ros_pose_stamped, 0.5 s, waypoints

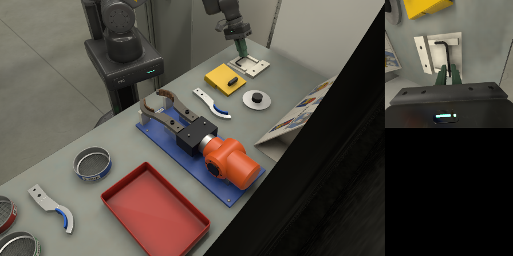R 299 442 28, 48 12 -87, -84 -21 -50, 11. Base. Camera 1059 -277 723, -55 34 -76, 51 86 2
pose: {position: {x: 0.2989, y: 0.4422, z: 0.0280}, orientation: {x: -0.762, y: 0.594, z: -0.158, w: 0.203}}
gripper: {position: 0.0114}
base: {forward: 0.0000, left: 0.0000, turn_left: 0.000}

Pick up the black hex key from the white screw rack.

pose: {position: {x: 0.3030, y: 0.4438, z: 0.0200}, orientation: {x: -0.765, y: 0.590, z: -0.156, w: 0.203}}
